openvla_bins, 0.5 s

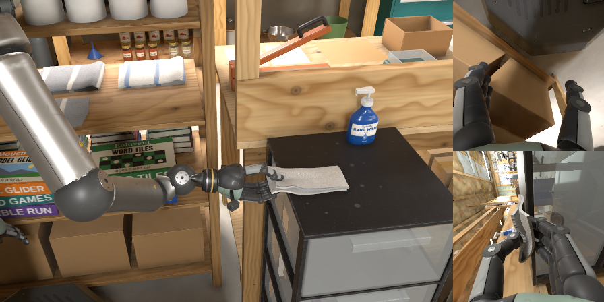R 121 78 1077, 99 4 16, -12 83 55, 5, tips 0 -14 146, 23 3 146, 0 9 148, -23 2 146. L -775 340 1500, 7 77 64, -76 45 -46, 126, tips 0 75 145, 23 -74 147, 0 -74 147, -23 -74 147. Camera 1571, -1 -82 -58

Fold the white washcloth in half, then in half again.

128 126 127 128 128 128 0 128 128 128 128 128 128 128 128 128 128 128 128 128 128 128 128 128 128 255 128 128 128 128 128 128 128 128 128 128 128 128
